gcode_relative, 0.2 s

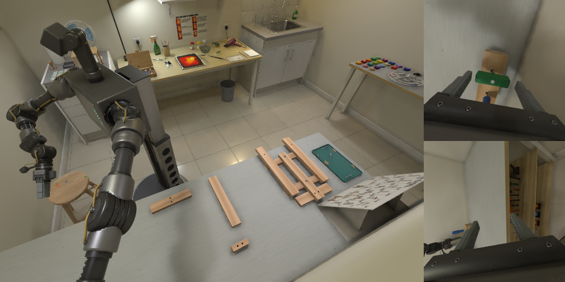R 506 9 147, 53 63 -57, -8 -63 -77, 68. L 465 740 146, -1 -2 -100, 43 90 -2, 95. Base. Camera 271 912 975, -50 -48 -73, -68 73 -2

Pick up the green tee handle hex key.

T2 G91 G1 X-0.2 Y-0.8 Z-20.1
